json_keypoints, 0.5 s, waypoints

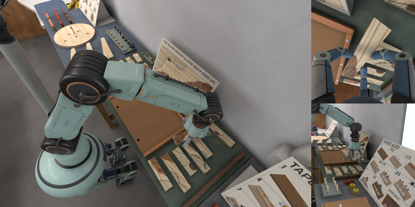R 453 -206 52, -2 2 -100, 0 -100 -2, 42, tips 0 -32 133, 23 15 132, -23 15 132. Base. Camera 208 -352 693, 23 49 -84, 90 -44 0
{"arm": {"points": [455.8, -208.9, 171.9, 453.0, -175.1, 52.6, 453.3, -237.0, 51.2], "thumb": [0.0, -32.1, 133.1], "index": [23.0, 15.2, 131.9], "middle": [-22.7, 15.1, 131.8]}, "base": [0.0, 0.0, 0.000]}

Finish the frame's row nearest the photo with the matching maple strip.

{"arm": {"points": [445.6, -146.9, 171.5, 420.5, -137.6, 52.2, 460.7, -161.8, 51.0], "thumb": [0.0, -25.7, 130.9], "index": [22.8, 10.4, 130.8], "middle": [-22.6, 10.3, 130.8]}, "base": [-0.1, 0.0, 0.000]}
